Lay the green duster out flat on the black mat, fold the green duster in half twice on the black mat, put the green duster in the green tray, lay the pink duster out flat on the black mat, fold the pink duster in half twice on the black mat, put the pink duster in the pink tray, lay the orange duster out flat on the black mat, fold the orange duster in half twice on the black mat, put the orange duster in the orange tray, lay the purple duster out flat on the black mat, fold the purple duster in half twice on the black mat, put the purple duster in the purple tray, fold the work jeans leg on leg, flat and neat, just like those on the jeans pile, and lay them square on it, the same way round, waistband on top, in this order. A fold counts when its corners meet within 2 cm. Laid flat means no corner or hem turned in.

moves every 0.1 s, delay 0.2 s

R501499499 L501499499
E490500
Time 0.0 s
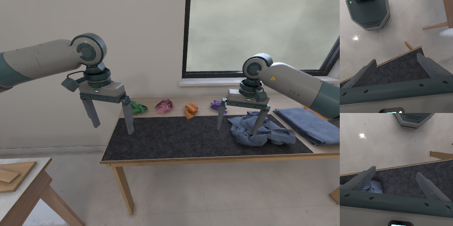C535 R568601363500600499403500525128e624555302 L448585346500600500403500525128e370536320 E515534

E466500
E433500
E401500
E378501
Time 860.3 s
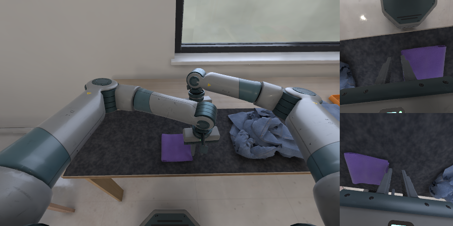C549 R534647350507595469599496512028e601578329 L529651320504600500400504496028e443577337 E500549

R505485515500495502500 L477490500500501503500
L486494499
hold
R500498501
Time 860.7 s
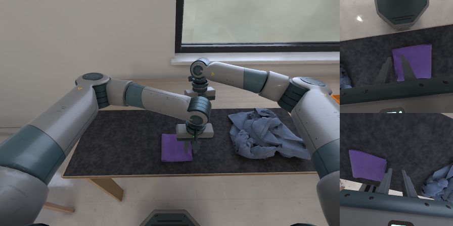C549 R536641356506595468598500519028e602572330 L521647320501600500400501497028e438574337 E500549

hold
R499499499500500500500
R499499499
R499499499500500500522 L498498499500501500472
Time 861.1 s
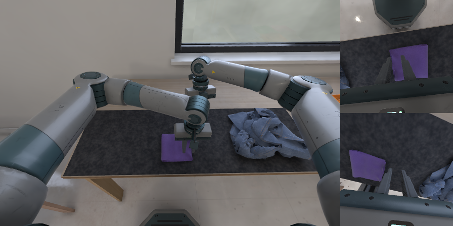C549 R536640357506595469598500520028e601572330 L520646320500600500400500497028e437574337 E500549

R496499498502501501500 L490494498501502500500e490493501
R492500497504503501500 L481488497501504500500
R486501494506504501500 L469481497502507499500
R479501491507504500500 L460474497502509499500
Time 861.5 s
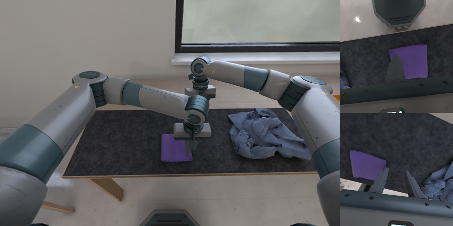C549 R535640357505595470598501519050e602572330 L518645320500600501400500499000e435573337 E500549

R474501488508504500500 L454469498503510499500
R470500486508504500500 L451466499503511500500
R468501483507504500500 L450466499503511500500
R465502481507503500500 L450465500503511501500
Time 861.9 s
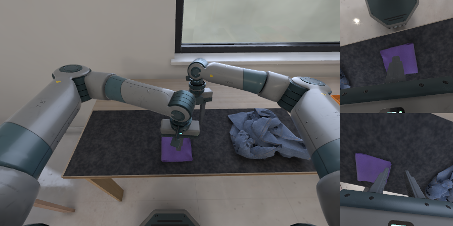C549 R529641354504597478599499514050e601573331 L505637320501600504400501509000e422566337 E500549

R463504480507503499500 L450466499502511501500
R462505480507503499500 L451467499502512500500
R463507480507504500500 L451468500503515499500e444472481
R465508480507504500500 L451469502503518499500
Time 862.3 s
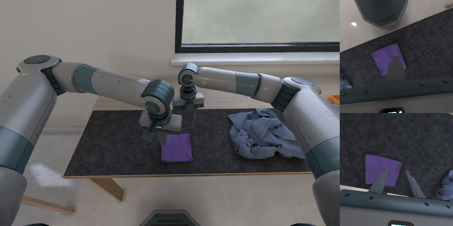C549 R518642348504599485599498511050e595575333 L489626320502600506402500522000e406558334 E500549

R468510479506503500500 L452468505504520499500
R470511480506502499500 L453467507504520499500
R472515480506502499500 L453468508503520499500
R473518480505502499500e473510503 L453468510503520499500
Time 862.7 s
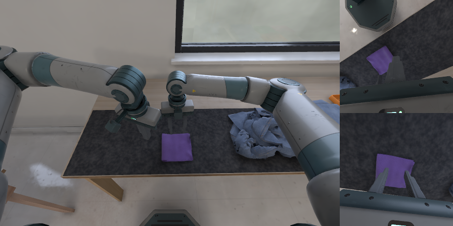C549 R507645342504600492600496507050e587577334 L474616321505599510409501541000e387549325 E500549

R474520481505502499500 L453468512503520498500
R476521482505502499500 L455468513504520498500
R480518484505501499500 L462474512503517499500
R485514487 L471480509503513499500
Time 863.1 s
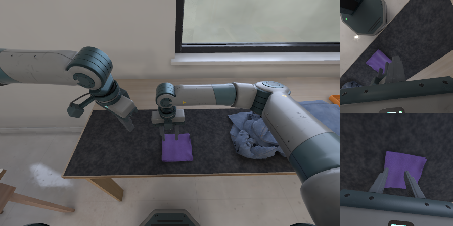C549 R499651336506600498600495504050e579581335 L459606325510599512420501560000e369544312 E500549

R492508492 L483487505
R497504496501500500500
hold
hold
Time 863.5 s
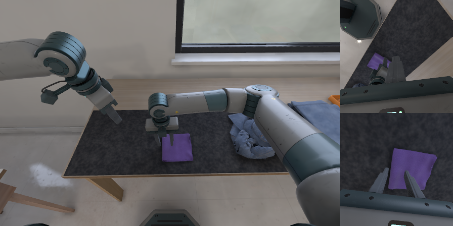C549 R496655333506600501600494504050e575584335 L452601328513598513427501569000e361543304 E500549

hold
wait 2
R502499499 L502499499
L503499498
hold
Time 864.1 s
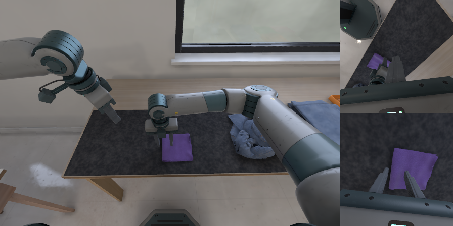C549 R495655333506600501600494504050e575584335 L452601328513598513427500569000e361543304 E500549

hold
hold
hold
R502504499
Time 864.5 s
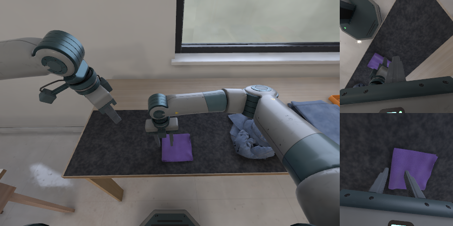C549 R495655333506600501600494504050e575584335 L452601328512598513427500569000e361543304 E500549

R503508499
R504514499
R503517499
R503516499
R502513499
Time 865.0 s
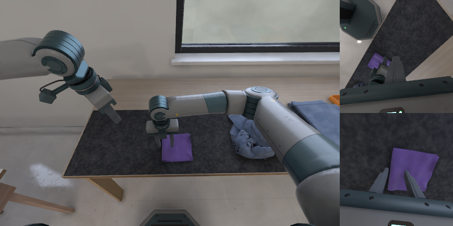C549 R496659333506600501600494504050e575586334 L452601328512598513427500569000e361543304 E500549

R502508499
hold
hold
hold
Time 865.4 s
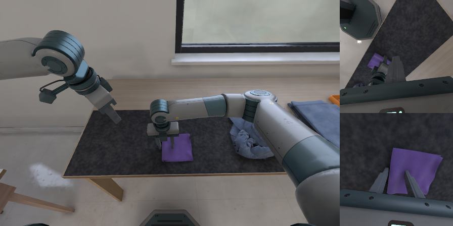C549 R496662333506600501600494504050e576588334 L452601328512598513427500569000e361543304 E500549

R505502500500500499493
R509502500
R509502499500500499497
hold
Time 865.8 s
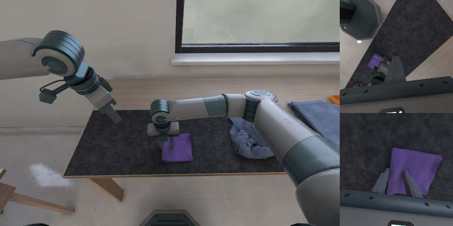C549 R497662333506600501600494504043e576588334 L452601328513598513427500569000e362543304 E500549

hold
hold
hold
hold
hold
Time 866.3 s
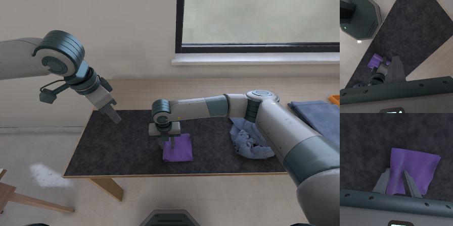C549 R498662333506600501600494504040e577588334 L452601328512598513427500569000e362543304 E500549

R508501499500500500493
R511501499
R511501499
R507501499500500499497
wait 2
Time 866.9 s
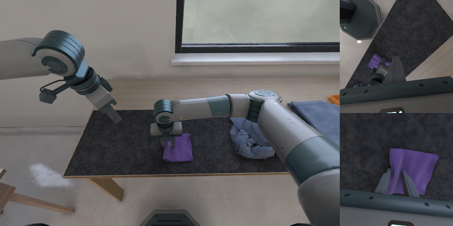C549 R500662333506600501600494504030e580588333 L452601328512598513427500569000e361543304 E500549

hold
hold
hold
hold
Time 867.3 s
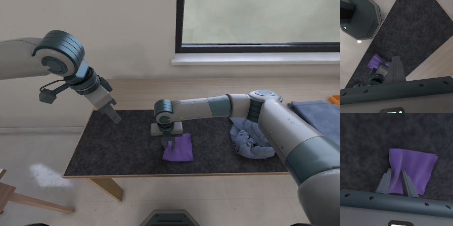C549 R500662333507600501600493504030e579588333 L452601328512598513427500569000e362543304 E500549

R507501499500500500493
R510501499
R510501499500500500496
hold
hold
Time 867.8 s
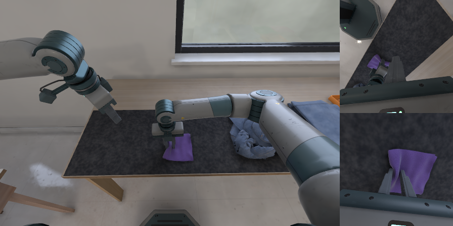C549 R502662333507600501600493504020e581588333 L452601328512598513427500569000e362543304 E500549

hold
hold
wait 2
R503502499500500500493
hold
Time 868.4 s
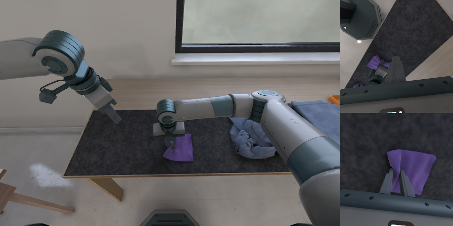C549 R503662333507600501600493504020e582588333 L452601328512598513427500569000e362543304 E500549

R502502499500500500495
hold
R502502499500501500497
hold
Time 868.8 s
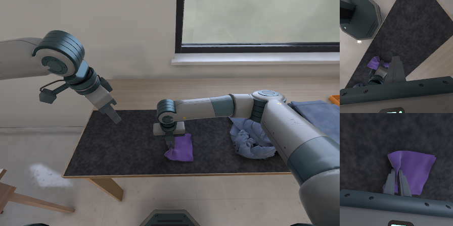C549 R503662334506600501600494504009e582588333 L452601328512598513427500569000e362543304 E500549

R503502499500500500497
hold
hold
hold
hold
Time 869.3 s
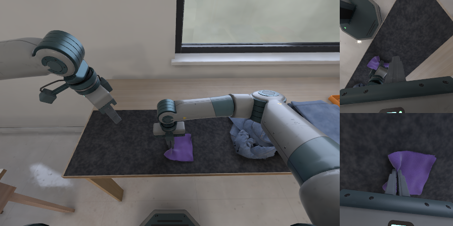C549 R503662334506600501600494504004e582588333 L452601328512598513427500569000e362543304 E500549

hold
R504494498
R506485498
R509474499
R512465500500501501500 L501499499
R517461500500501502500
R522461501500501503500
